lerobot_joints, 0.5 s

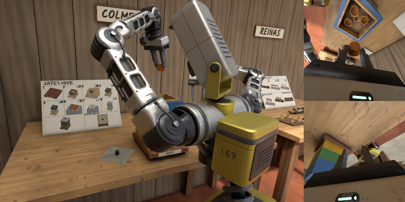R joints 133 66 -110 107 -45 105 91, 324 -267 1057, -27 26 -93, -71 -70 1, 43. L joints 138 16 -90 75 -41 92 -14, 364 -26 1233, 5 -37 -93, 99 12 0, 36. Torso joints 330. Base. Camera -301 548 1292, 75 -61 -25, -62 -79 4
{"right_j1.pos": 132.9, "right_j2.pos": 65.9, "right_j3.pos": -109.7, "right_j4.pos": 106.6, "right_j5.pos": -45.4, "right_j6.pos": 105.3, "right_j7.pos": 91.5, "right_grip.pos": 39, "left_j1.pos": 138.3, "left_j2.pos": 16.3, "left_j3.pos": -89.6, "left_j4.pos": 74.8, "left_j5.pos": -40.9, "left_j6.pos": 92.1, "left_j7.pos": -13.6, "left_grip.pos": 32, "t1.pos": 329.5, "forward.pos": 0.0, "left.pos": 0.0, "turn_left.pos": 0.0}

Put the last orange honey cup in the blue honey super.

{"right_j1.pos": 133.0, "right_j2.pos": 65.9, "right_j3.pos": -109.6, "right_j4.pos": 106.5, "right_j5.pos": -45.3, "right_j6.pos": 105.3, "right_j7.pos": 91.5, "right_grip.pos": 39, "left_j1.pos": 140.2, "left_j2.pos": 17.2, "left_j3.pos": -98.9, "left_j4.pos": 92.2, "left_j5.pos": -46.8, "left_j6.pos": 74.5, "left_j7.pos": 12.1, "left_grip.pos": 23, "t1.pos": 328.9, "forward.pos": 0.1, "left.pos": 0.0, "turn_left.pos": 0.0}
